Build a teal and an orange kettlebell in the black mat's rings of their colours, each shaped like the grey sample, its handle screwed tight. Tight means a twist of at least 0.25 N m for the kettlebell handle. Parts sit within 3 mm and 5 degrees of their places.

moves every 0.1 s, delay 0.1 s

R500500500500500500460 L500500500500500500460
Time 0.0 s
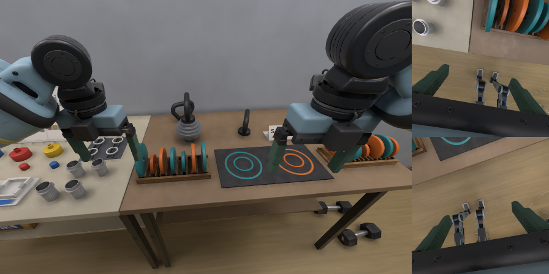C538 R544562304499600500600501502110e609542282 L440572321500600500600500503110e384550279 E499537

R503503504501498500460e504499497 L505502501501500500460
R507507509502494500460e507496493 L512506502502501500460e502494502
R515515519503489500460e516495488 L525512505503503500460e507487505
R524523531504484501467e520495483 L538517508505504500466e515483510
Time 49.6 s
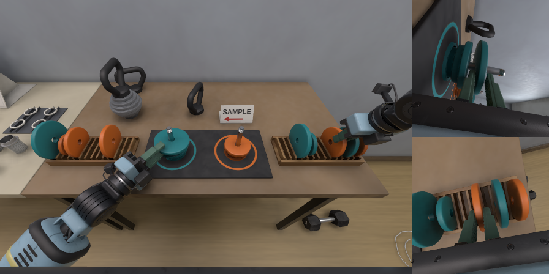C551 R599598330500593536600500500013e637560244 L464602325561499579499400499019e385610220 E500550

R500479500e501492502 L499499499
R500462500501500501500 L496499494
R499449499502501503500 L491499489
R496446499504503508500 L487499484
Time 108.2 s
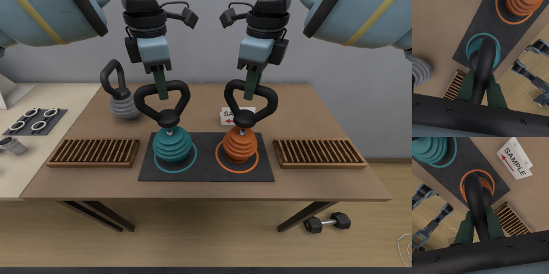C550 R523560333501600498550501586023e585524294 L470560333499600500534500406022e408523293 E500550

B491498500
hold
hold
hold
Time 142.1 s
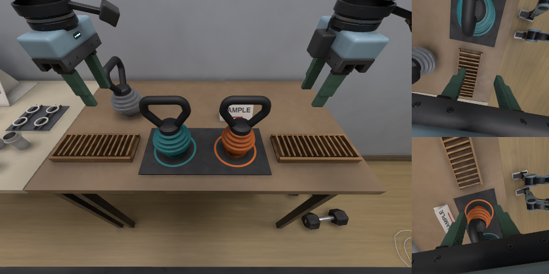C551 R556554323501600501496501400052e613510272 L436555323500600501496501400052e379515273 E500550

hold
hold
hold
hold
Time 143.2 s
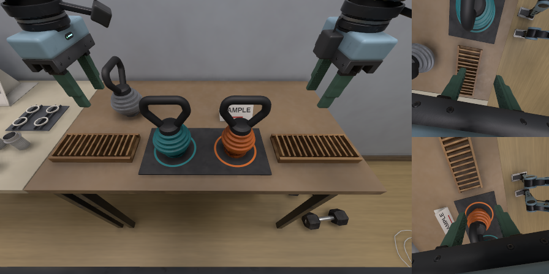C551 R556554323501600500496500400052e612510272 L435555324500600500496500400052e379515273 E500550

hold
hold
hold
hold
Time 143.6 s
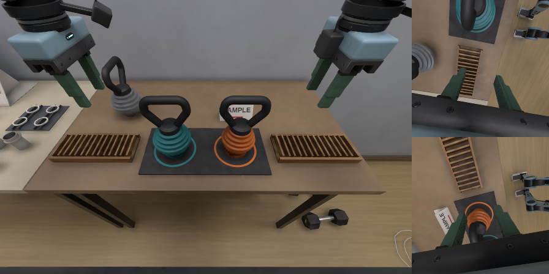C551 R556554323501600500496500400052e612510272 L435555324500600500496500400052e379515273 E500550

hold
hold
hold
hold
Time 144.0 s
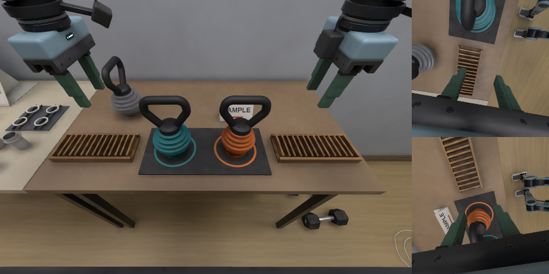C551 R556554323501600500496500400052e612510272 L435555324500600500496500400052e379515273 E500550

done
